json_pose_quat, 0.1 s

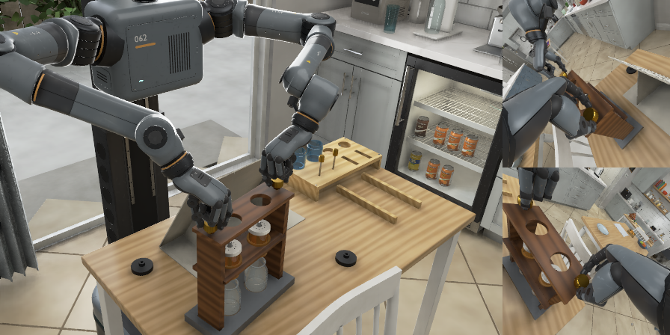R 593 -200 309, 0 -1 -100, 85 53 -1, 13, tips 17 25 123, 25 65 125, 6 45 64, -14 43 56. L 555 26 310, 4 -1 -100, 7 100 0, 14, tips 16 -24 124, 25 -64 125, 6 -45 64, -14 -43 57. Base. Camera 1259 -703 937, -64 58 -51, 66 75 3
{"right": {"position": [0.593, -0.200, 0.309], "rotation": [0.000, -0.485, -0.874, 0.005], "gripper": 0.013, "thumb": [0.017, 0.025, 0.123], "index": [0.025, 0.065, 0.125], "middle": [0.006, 0.045, 0.064], "ring": [-0.014, 0.043, 0.056]}, "left": {"position": [0.555, 0.026, 0.310], "rotation": [0.020, 0.036, 0.999, -0.002], "gripper": 0.014, "thumb": [0.016, -0.024, 0.124], "index": [0.025, -0.064, 0.125], "middle": [0.006, -0.045, 0.064], "ring": [-0.014, -0.043, 0.057]}, "base": [0.000, 0.000, 0.000]}

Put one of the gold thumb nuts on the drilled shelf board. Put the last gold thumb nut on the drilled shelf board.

{"right": {"position": [0.593, -0.201, 0.309], "rotation": [0.001, -0.485, -0.874, 0.005], "gripper": 0.000, "thumb": [0.020, 0.041, 0.120], "index": [0.024, 0.051, 0.120], "middle": [0.006, 0.045, 0.063]}, "left": {"position": [0.556, 0.025, 0.310], "rotation": [0.020, 0.192, 0.981, 0.001], "gripper": 0.000, "thumb": [0.017, -0.032, 0.122], "index": [0.024, -0.056, 0.122]}}
